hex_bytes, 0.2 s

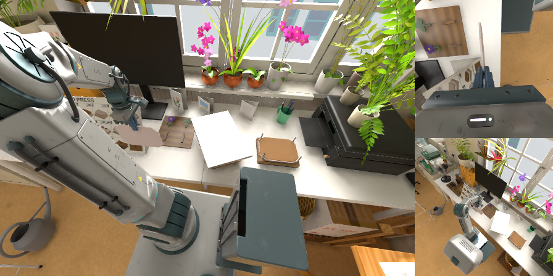R -301 507 446, 0 100 0, -13 0 -99, 2. Base. Head -80 53. Camera 775, 0 80 61, 100 0 0

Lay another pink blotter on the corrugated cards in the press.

88F7C97E981A800872FFF800800800800800
